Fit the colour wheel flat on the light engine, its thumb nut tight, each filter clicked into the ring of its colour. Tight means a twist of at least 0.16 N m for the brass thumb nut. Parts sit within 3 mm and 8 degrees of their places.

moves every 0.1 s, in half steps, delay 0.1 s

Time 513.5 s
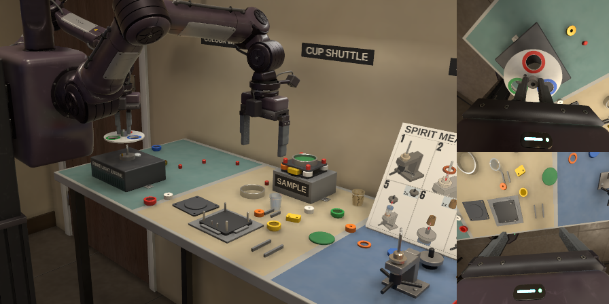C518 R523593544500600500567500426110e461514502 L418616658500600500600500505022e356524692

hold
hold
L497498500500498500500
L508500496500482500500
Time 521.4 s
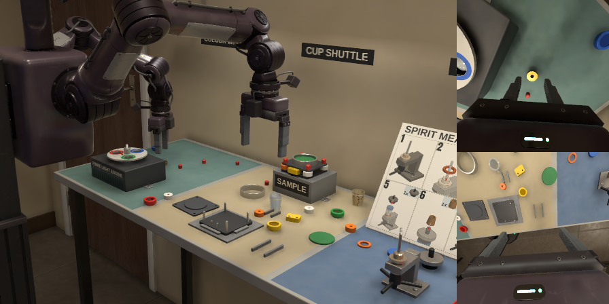C518 R523593543500600500567500426110e461514501 L444642691500600500530500595048e376540695

L497498500
L497500500500498500500
L500512497500490500500
L502526497500482500500
L502538497500474500500
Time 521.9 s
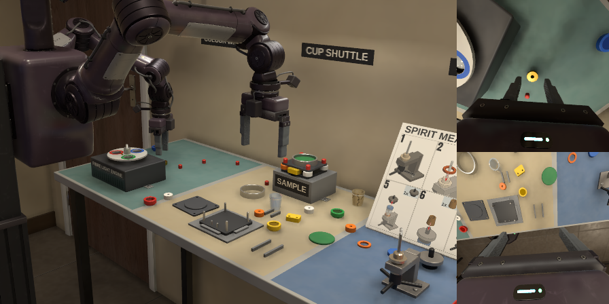C518 R523593543500600500567500426110e461514502 L444645690500600500524500597048e377543695

L501546498500472500500e517528500
L498542499500482500500e516522499
L497530500
L497514500
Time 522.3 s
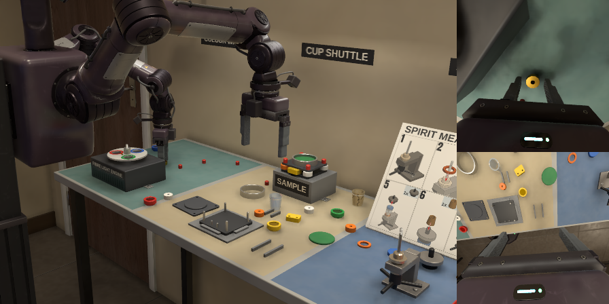C518 R524593543500600500567500426110e461514501 L445654690499600500510500600048e380547695

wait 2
L496500499500500500460
L496500499500500500460
L497500500500500500460
L497498500
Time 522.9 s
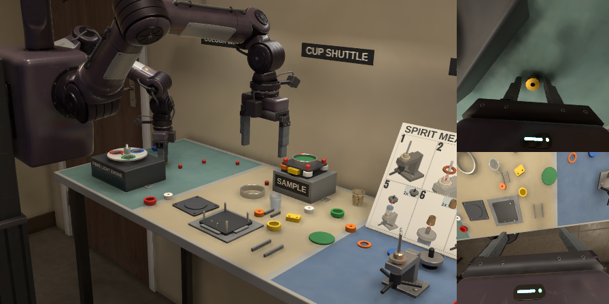C518 R523593543500600500567500426110e461514501 L445654690499600500510500599041e380548695

L498498499500500500460
hold
L497496500
L497484500
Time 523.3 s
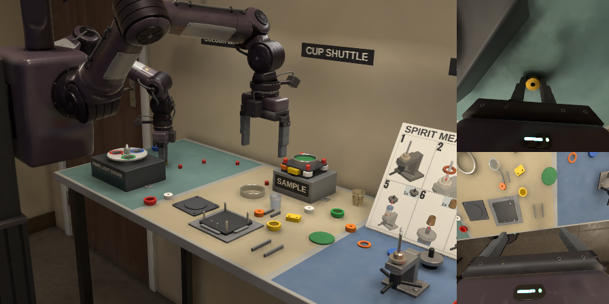C518 R523593543500600500567500426110e461514501 L445654690499600500510500599029e380548695

L497470500
L496452499
L496442499
L497450500
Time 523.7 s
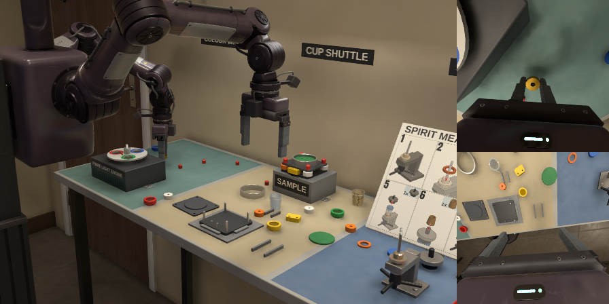C518 R523593543500600500567500426110e461514501 L445645690499600500510500599029e377543695

L498466499
L498482499
hold
L497498500
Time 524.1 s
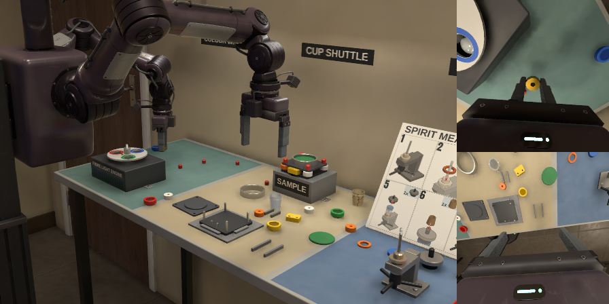C518 R524593543500600500567500426110e461514502 L445641690499600500510500599029e377541695

hold
L497496500
L496488499500498497500
L494474495500496497500e495484496
L485458486500494500500
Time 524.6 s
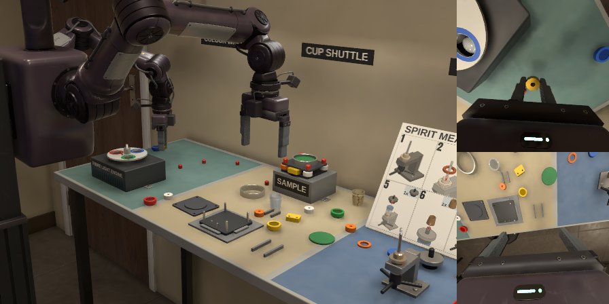C518 R523593544500600500567500426110e461514501 L444637689500600500508500600029e375540695

L478446473500490500500
L465444457500488500500
L455448444499488502500
L449456435499486502500e467476498
